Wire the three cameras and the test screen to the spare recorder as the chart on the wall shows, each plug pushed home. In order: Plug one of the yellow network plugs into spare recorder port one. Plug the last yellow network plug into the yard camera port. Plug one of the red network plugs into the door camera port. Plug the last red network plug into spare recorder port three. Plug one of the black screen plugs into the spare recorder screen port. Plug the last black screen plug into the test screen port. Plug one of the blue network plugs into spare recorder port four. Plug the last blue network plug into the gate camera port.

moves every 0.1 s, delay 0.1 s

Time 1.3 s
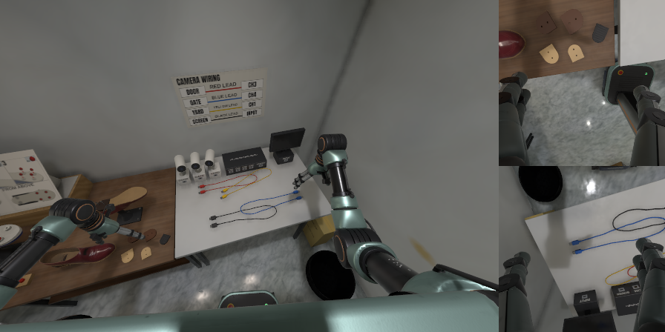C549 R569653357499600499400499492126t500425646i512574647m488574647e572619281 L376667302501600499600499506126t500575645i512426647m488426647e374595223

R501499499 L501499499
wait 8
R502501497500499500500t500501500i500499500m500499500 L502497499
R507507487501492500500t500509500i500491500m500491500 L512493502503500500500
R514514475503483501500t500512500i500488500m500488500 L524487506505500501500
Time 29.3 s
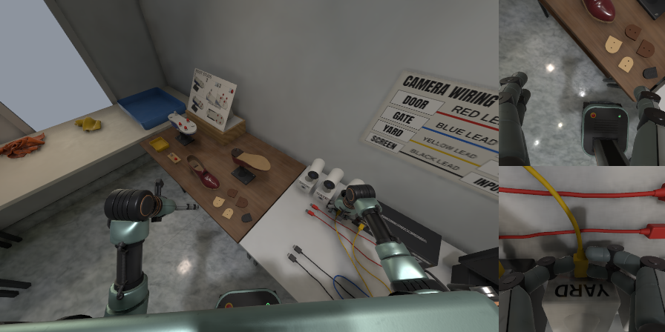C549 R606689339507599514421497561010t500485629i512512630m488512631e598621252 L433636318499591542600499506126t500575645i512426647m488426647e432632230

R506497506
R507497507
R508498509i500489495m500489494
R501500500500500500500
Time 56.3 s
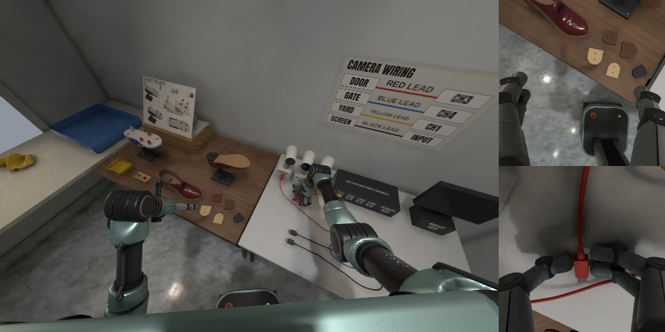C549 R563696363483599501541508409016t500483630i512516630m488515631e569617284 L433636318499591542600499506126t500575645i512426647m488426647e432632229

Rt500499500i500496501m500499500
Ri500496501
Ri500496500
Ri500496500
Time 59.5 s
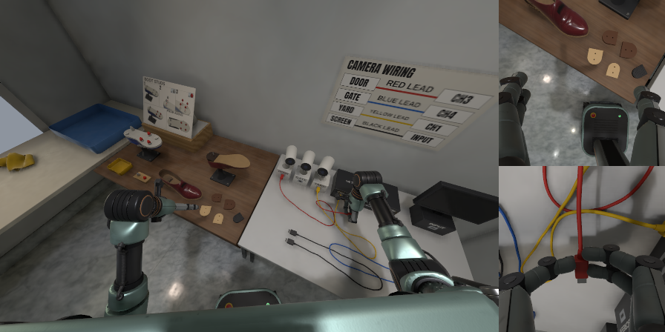C549 R615682333512599490511509599008t500485629i512508630m488512630e600617261 L433636318499591542600499506126t500575645i512426647m488426647e431632229

R512502502500465500500
R512502503500465500500
R512502503500466500500
R513503502500465500500
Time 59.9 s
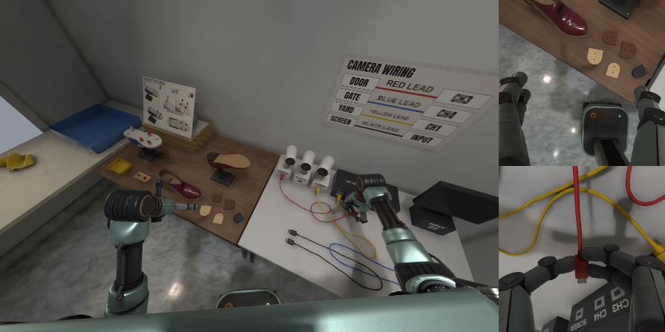C549 R620683335515599496463509592008t500485629i512508630m488512630e602617259 L433636318499591542600499506126t500575645i512426647m488426647e431632229

R514503502500464500500
R515502503500465500500
R515503505500466500500
R514505508501471500500
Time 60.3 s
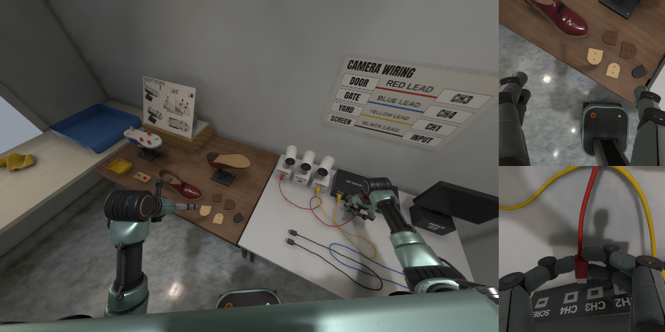C549 R627685337515599504423509563008t500485629i512508630m488512630e606615257 L433636318499591542600499506126t500575645i512426647m488426647e431632230

R513506511501478500500
R510506513500488499500
R506505513
R503503508
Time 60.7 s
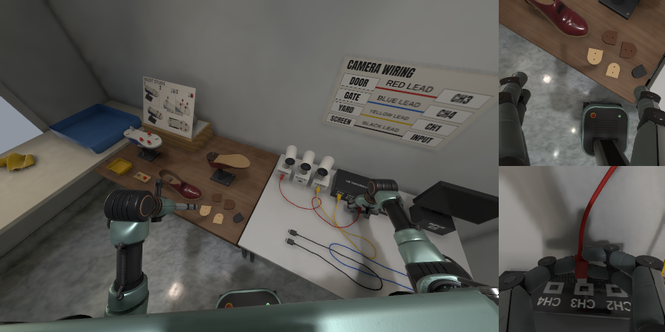C549 R631688343514599508409509541008t500485629i512508630m488512630e604614263 L433636318499591542600499506126t500575645i512426647m488426647e431632230

hold
hold
hold
hold
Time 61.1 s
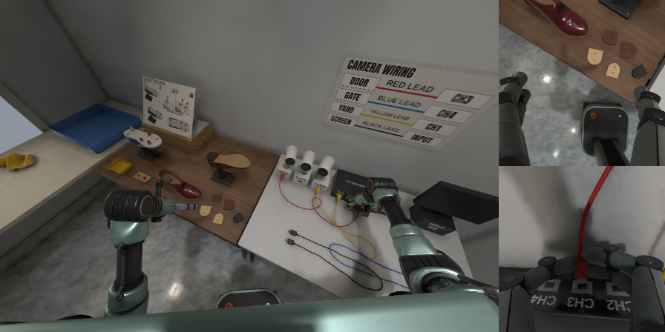C549 R632689344514599508409510541008t500485629i512508630m488512630e604614263 L433636318499591542600499506126t500575645i512426647m488426647e431632229

R500499500503499505500
R501499501505499510500
hold
R500498499501500503500
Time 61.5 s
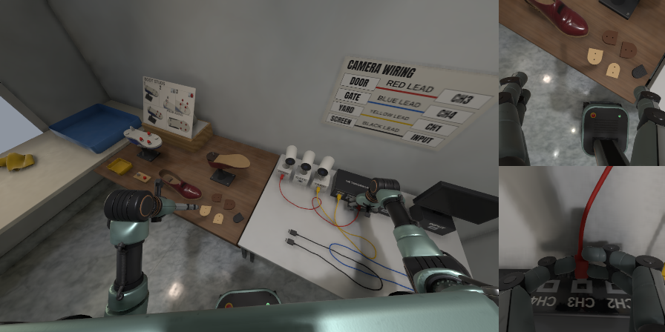C549 R632689344506599512408501540008t500485629i512508630m488512630e607612262 L433636318499591542600499506126t500575645i512426647m488426647e431632229

hold
hold
hold
hold
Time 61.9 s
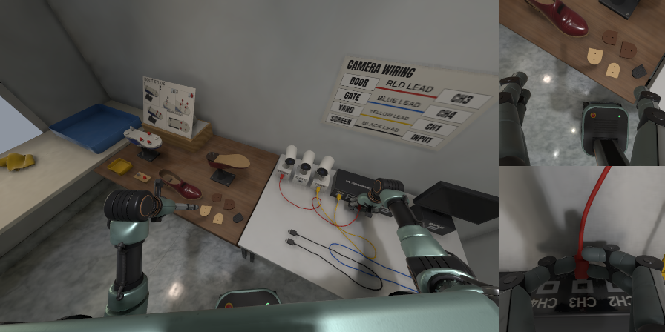C549 R632689344505599512408500540008t500485629i512508630m488512630e607612263 L433636318499591542600499506126t500575645i512426647m488426647e431632229

hold
R499498499
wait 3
R500499500
R500499501501500501500
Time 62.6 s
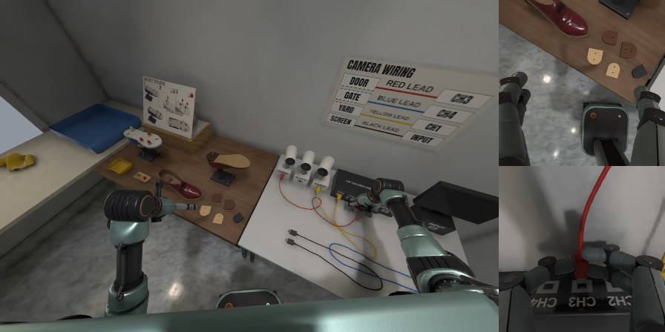C549 R632689344505599512408500540008t500485629i512508630m488512630e607612263 L433636318499591542600499506126t500575645i512426647m488426647e431632229

R501499502
R502499502501500501500
R501498502
R501498503
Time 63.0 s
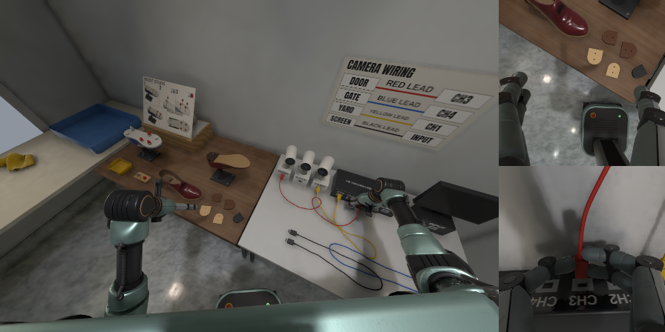C549 R633689346503599513408498540008t500485629i512508630m488512630e607611264 L433636318499591542600499506126t500575645i512426647m488426647e431632229

R502498503
R502499504
R502499504
R502498505
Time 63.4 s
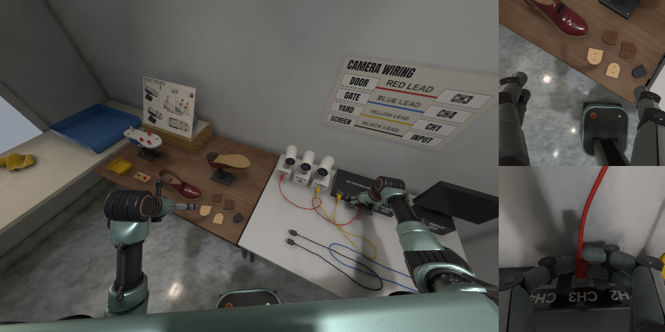C549 R634689347503599513408498540008t500485629i512508630m488513630e606611266 L433636318499591542600499506126t500575645i512426647m488426647e432632230

R502498505
R503499505
R503499506
R503498507
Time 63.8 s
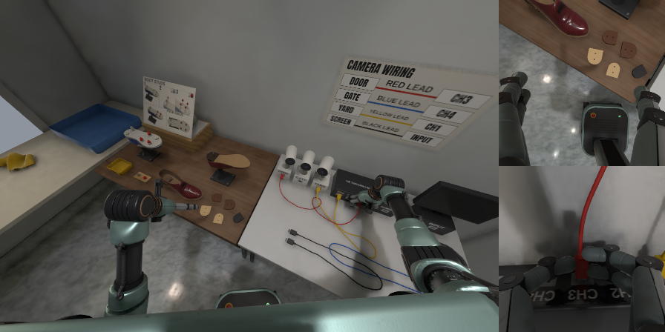C549 R634689349503599513408498540008t500485629i512508630m488513630e605611269 L433636318499591542600499506126t500575645i512426647m488426647e432632230

R504498508
R504498509
R504498508
R503498508
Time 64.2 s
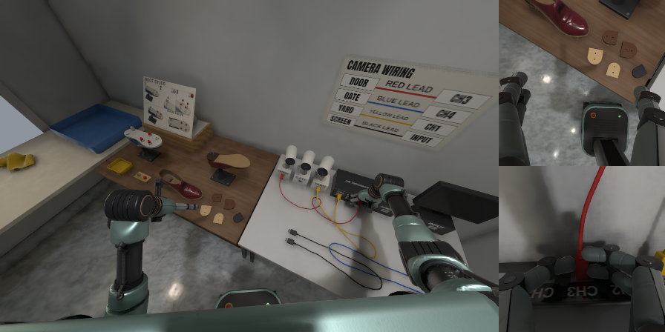C549 R635689350503599512408498540008t500485629i512508630m488513630e605610271 L433636318499591542600499506126t500575645i512426647m488426647e432632230

R504498509
R501500500500500500500
R500499500
hold
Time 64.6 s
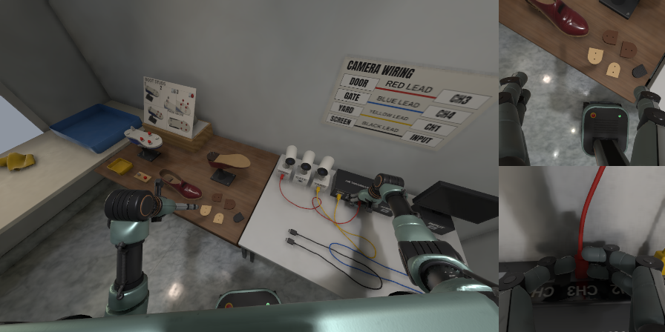C549 R635689350503599512408498540008t500485629i512508630m488513630e605610271 L433636318499591542600499506126t500575645i512426647m488426647e432632230

hold
R500499502501500500500
hold
hold
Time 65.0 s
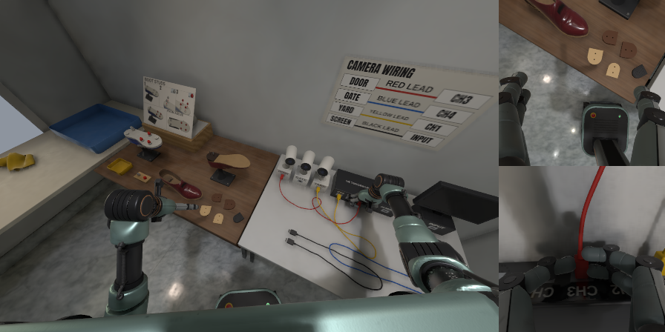C549 R635689350503599512408498540008t500485629i512508630m488513630e605610270 L433636318499591542600499506126t500575645i512426647m488426647e432632230

R500499501
R499499499
hold
hold
hold
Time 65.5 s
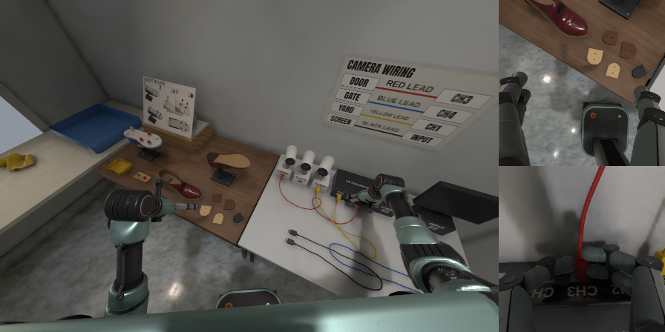C549 R634689349503599513408498540008t500485629i512508630m488512630e605610269 L433636318499591542600499506126t500575645i512426647m488426647e431632230

R500499500t500513492i500490495m500488494
R500499501t500507496i500498498m500495497
R499499501t500496500i500509500m500505499
R499498499t500490501i500514501m500511501
R498495498t500489501i500516501m500512500
